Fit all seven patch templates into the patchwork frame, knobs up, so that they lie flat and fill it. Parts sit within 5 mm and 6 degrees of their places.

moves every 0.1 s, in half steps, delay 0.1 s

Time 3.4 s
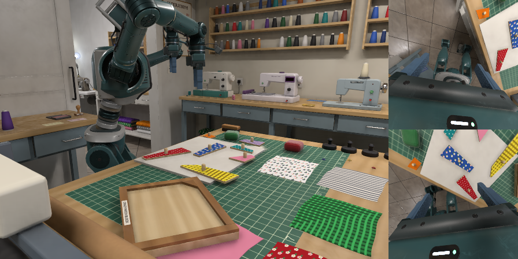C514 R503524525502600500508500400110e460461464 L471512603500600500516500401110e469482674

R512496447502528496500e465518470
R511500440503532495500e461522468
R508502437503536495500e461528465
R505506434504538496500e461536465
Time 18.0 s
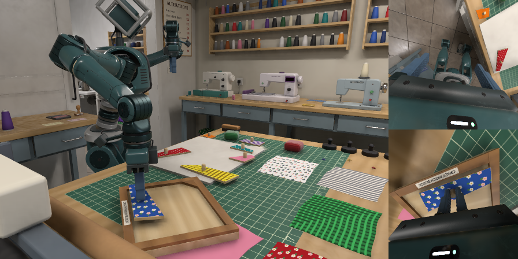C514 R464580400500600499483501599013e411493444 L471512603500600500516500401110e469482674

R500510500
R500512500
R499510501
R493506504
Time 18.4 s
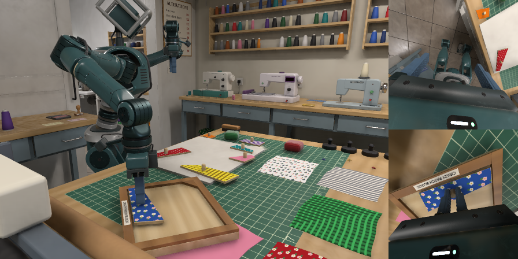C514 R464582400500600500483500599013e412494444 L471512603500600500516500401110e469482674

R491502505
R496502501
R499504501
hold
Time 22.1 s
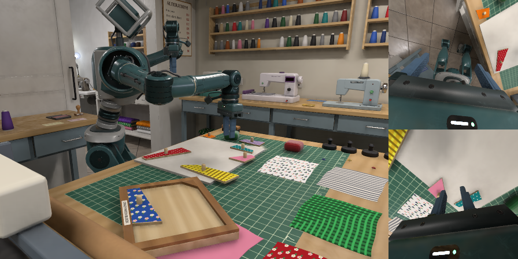C514 R533569503499600500460500591033e474520458 L471512603500600500516500401110e469482674

R571500603500494500500
R571500603500494500500
R572502602500494497500
R571504600500494497500
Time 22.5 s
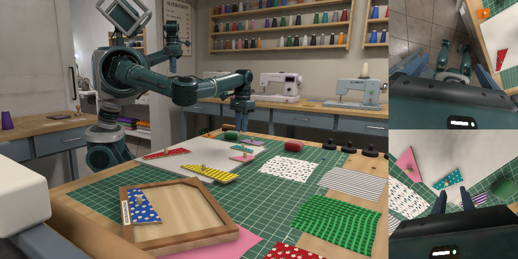C514 R549569526499600500455500589033e492523479 L471512603500600500516500401110e469482674

R564512593501494499500
R554524578501494499500
R541532555
R524534530500498497500
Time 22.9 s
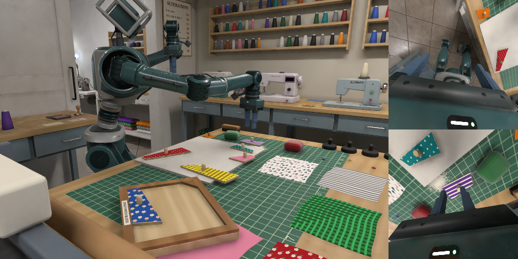C514 R562572547499600500451499587033e502522502 L471512603500600500516500401110e469482674

R512528511
R504516502
hold
hold
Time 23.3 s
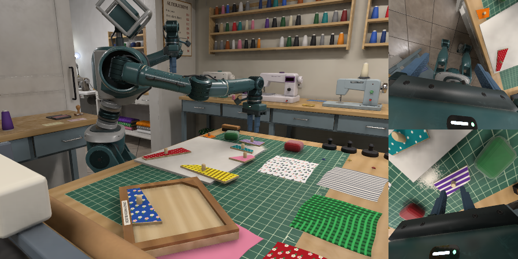C514 R565578551500600500450500587033e503523509 L471512603500600500516500401110e469482674

R499524499
R499546499
R499548499
R499538499
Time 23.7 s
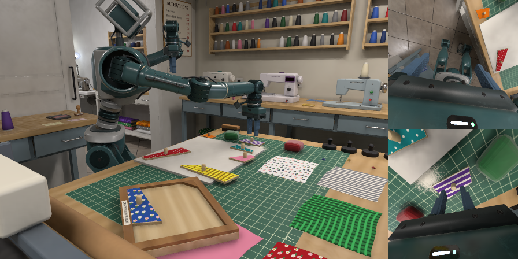C514 R565583551500600500450500587033e502526509 L471512603500600500516500401110e469482674

R500526500
R500516500
hold
R500502500
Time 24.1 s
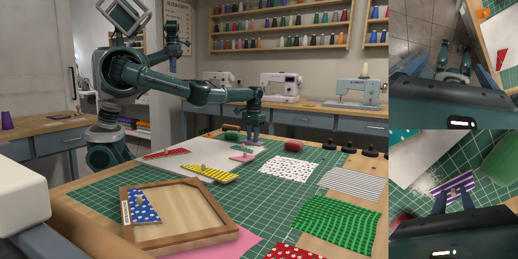C514 R565588551500600500450500587033e502528510 L471512603500600500516500401110e469482674

R501500501500500500467
hold
hold
hold
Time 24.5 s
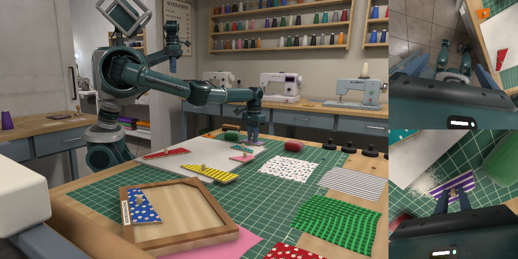C514 R565589551500600500450500587024e502528511 L471512603500600500516500401110e469482674

hold
hold
R499498499
R499486499
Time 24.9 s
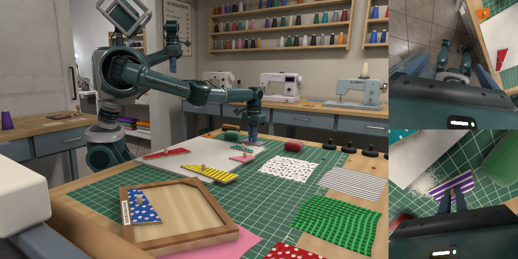C514 R565589551500600500450500587013e502528511 L471512603500600500516500401110e469482674

R500472500
R501454501
R499446501
R500452500
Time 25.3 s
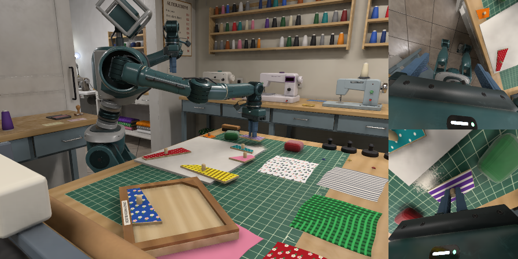C514 R565582551500600500450500587013e502526509 L471512603500600500516500401110e469482674

R499466499
R499482499
R500494500
hold
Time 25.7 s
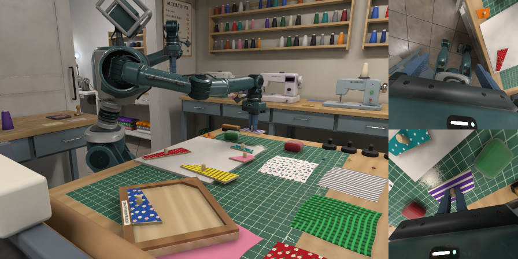C514 R565575551500600500450500587013e503522508 L471512603500600500516500401110e469482674

hold
R495484494500504500500
R486468481500510500500
R467464451501518501500
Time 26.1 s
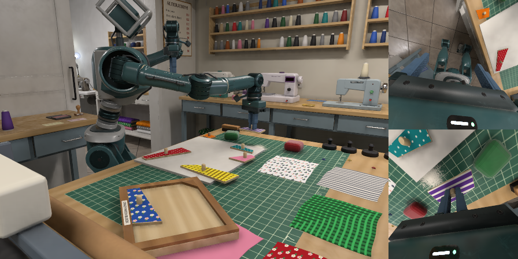C514 R564573550500600500452500588013e503522507 L471512603500600500516500401110e469482674

R448472423501526501500
R437484406501534501500
R432494400503538503500
R431500401503540503500
